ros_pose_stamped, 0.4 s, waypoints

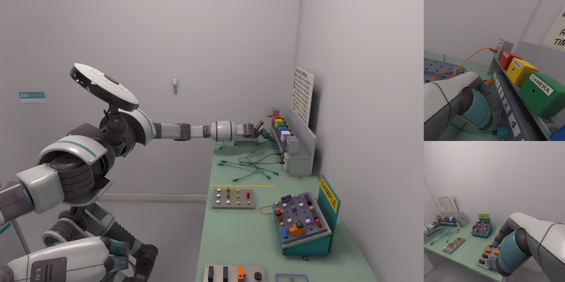R 396 -534 407, -6 70 -71, 97 21 13, 13, tips 22 34 153, 23 81 155, 8 54 93. L 818 882 53, 79 10 -61, 13 -99 0, 0, tips 22 -45 153, 24 -72 155, 9 -56 79. Base. Camera 653 -847 786, -15 91 -40, 99 14 -4
right_pose: {position: {x: 0.3959, y: -0.5343, z: 0.4072}, orientation: {x: -0.561, y: -0.735, z: -0.284, w: 0.255}}
right_gripper: {position: 0.0130}
right_thumb: {thumb_x: 0.0216, thumb_y: 0.0345, thumb_z: 0.1533}
right_index: {index_x: 0.0233, index_y: 0.0814, index_z: 0.1547}
right_middle: {middle_x: 0.0085, middle_y: 0.0543, middle_z: 0.0929}
left_pose: {position: {x: 0.8176, y: 0.8819, z: 0.0534}, orientation: {x: -0.895, y: -0.057, z: -0.441, w: 0.030}}
left_gripper: {position: 0.0000}
left_thumb: {thumb_x: 0.0222, thumb_y: -0.0447, thumb_z: 0.1529}
left_index: {index_x: 0.0240, index_y: -0.0720, index_z: 0.1553}
left_middle: {middle_x: 0.0085, middle_y: -0.0561, middle_z: 0.0785}
base: {forward: 0.0000, left: 0.0000, turn_left: 0.000}

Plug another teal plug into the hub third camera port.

right_pose: {position: {x: 0.3972, y: -0.5340, z: 0.4069}, orientation: {x: -0.561, y: -0.735, z: -0.284, w: 0.255}}
right_gripper: {position: 0.0131}
right_thumb: {thumb_x: 0.0217, thumb_y: 0.0344, thumb_z: 0.1533}
right_index: {index_x: 0.0232, index_y: 0.0815, index_z: 0.1547}
right_middle: {middle_x: 0.0084, middle_y: 0.0544, middle_z: 0.0928}
left_pose: {position: {x: 0.8189, y: 0.8816, z: 0.0524}, orientation: {x: -0.896, y: -0.055, z: -0.440, w: 0.028}}
left_gripper: {position: 0.0016}
left_thumb: {thumb_x: 0.0215, thumb_y: -0.0425, thumb_z: 0.1531}
left_index: {index_x: 0.0239, index_y: -0.0739, index_z: 0.1553}
left_middle: {middle_x: 0.0085, middle_y: -0.0561, middle_z: 0.0784}
base: {forward: 0.0001, left: 0.0000, turn_left: 0.000}
